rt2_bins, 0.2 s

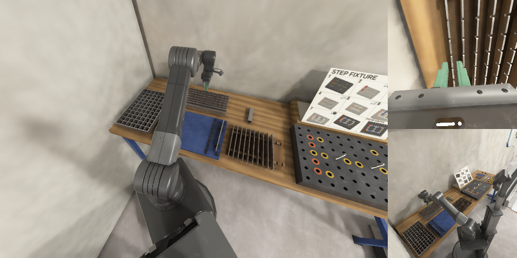R 538 -549 47, 0 1 -100, -65 76 0, 16. Base. Head -32 54. Camera -106 -41 659, 50 -30 -81, -52 -85 0

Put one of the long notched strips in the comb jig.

0 128 128 127 128 128 128 217 128 128 128 128 128
